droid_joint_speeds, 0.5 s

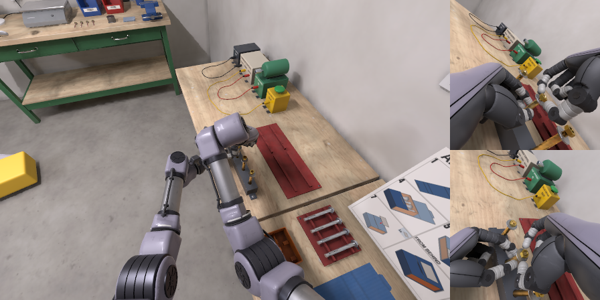R joints 43 -18 73 -41 -90 41, 653 -191 898, -1 0 -100, 75 -66 -1, 13, tips 15 27 109, 23 66 110, 5 44 74, -11 40 66, -27 37 59. L joints 51 -19 35 71 -52 -3, 660 -182 871, -24 -96 -16, -97 25 0, 5, tips 15 -38 124, 21 -57 125, 5 -58 125, -12 -43 56, -28 -41 51. Torso joints 350. Base. Head -16 52. Camera 233 -20 1457, 60 -17 -78, -27 -96 0

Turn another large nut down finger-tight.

[-0.03, 0.39, 0.38, 1.50, -0.07, -1.76, 0.87, 0.000, 0.000, 0.000, 0.000, 0.000, 0.000, 0.000, 0.000, 0.000, 0.000, 0.000, 0.000, 0.000, 0.000, 0.000, 0.00, 0.00, 0.00, 0.00, 0.00, 0.00, 1.00, 0.000, 0.000, 0.000, 0.000, 0.000, 0.000, 0.000, 0.000, 0.000, 0.000, 0.000, 0.000, 0.000, 0.000, 0.000, 0.000, 0.000, 0.000, 0.000, 0.00, 0.00]
